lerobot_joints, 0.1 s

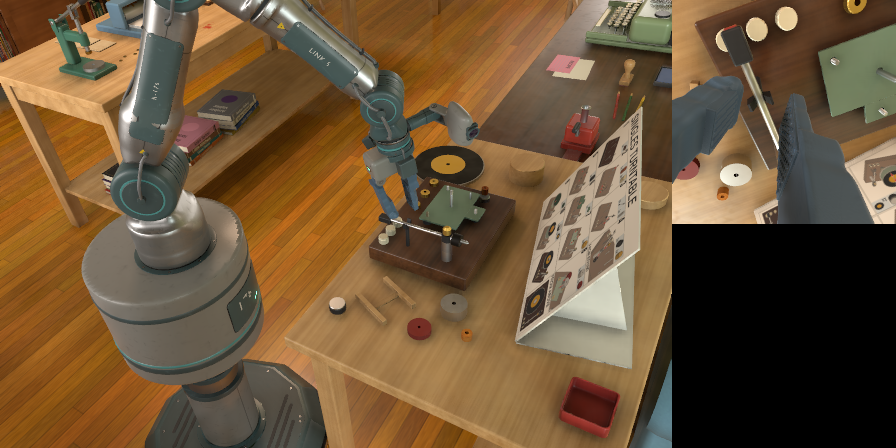R joints -13 18 119 7 34 60, 507 126 143, 15 11 -98, 79 59 18, 31. Torso joints 133. Base. Camera 663 -803 876, -25 73 -63, 97 24 -10
{"j1.pos": -12.8, "j2.pos": 18.0, "j3.pos": 118.5, "j4.pos": 7.3, "j5.pos": 34.0, "j6.pos": 60.2, "grip.pos": 35, "t1.pos": 132.7, "forward.pos": 0.0, "left.pos": 0.0, "turn_left.pos": 0.0}

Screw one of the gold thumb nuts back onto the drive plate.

{"j1.pos": -17.3, "j2.pos": 20.5, "j3.pos": 115.4, "j4.pos": 13.7, "j5.pos": 35.2, "j6.pos": 41.9, "grip.pos": 35, "t1.pos": 132.7, "forward.pos": 0.0, "left.pos": 0.1, "turn_left.pos": 0.0}
